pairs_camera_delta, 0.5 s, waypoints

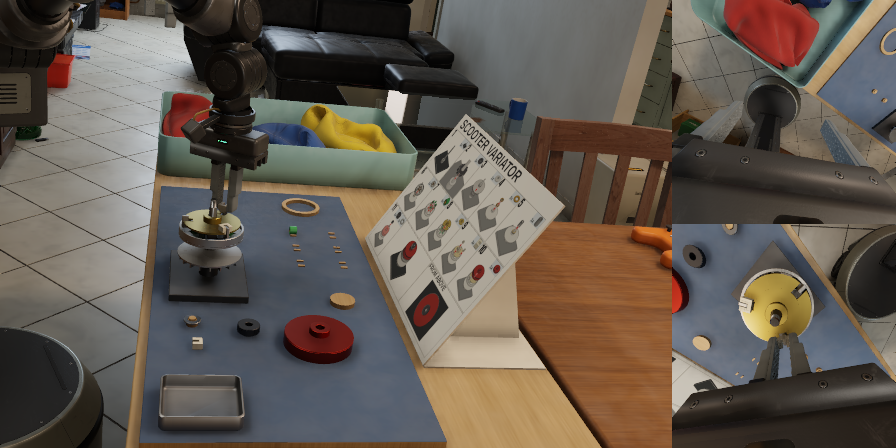R -176 -35 1242, -14 91 40, -92 -26 28, 15. L -356 -422 1588, -14 91 40, 52 41 -75, 110. Base. Camera 623, 13 -91 -40

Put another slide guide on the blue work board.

R: position x=+7 y=-35 z=-20 rotation rx=+0.0 ry=-0.1 rz=-0.1 grip=-2 | L: position x=+0 y=+0 z=+0 | base forward=+0 left=+0 turn_left=+0.0
